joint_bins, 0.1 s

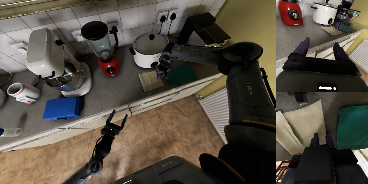R joints 93 40 -122 77 -61 9 132, 551 -339 22, 0 0 -100, -5 -100 0, 26. L joints 0 53 -70 127 33 -5 -159, 348 61 83, 76 -64 -14, -64 -77 0, 80. Torso joints 667. Base. Camera 214 -19 706, 36 -13 -92, -33 -94 0

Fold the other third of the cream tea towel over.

127 128 128 127 129 128 128 70 128 128 128 128 128 128 128 217 128 128 128 128
